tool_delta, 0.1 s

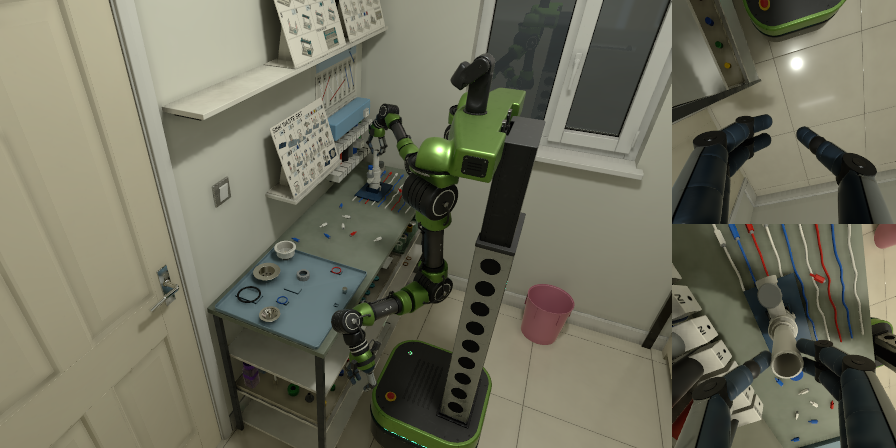R 207 967 2102, 2 100 -5, 75 -5 -66, 25, tips 0 -20 145, 12 22 146, -12 22 146. L 81 1216 896, 0 100 0, 68 0 -73, 26, tips 0 22 146, 12 -21 146, -12 -21 146. Base. Camera 1980, 0 56 83, 100 0 0

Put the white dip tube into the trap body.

R500499508500500500485t500505498i500496499m500496498 L500500500500500500499i500500500m500500500 B500500500
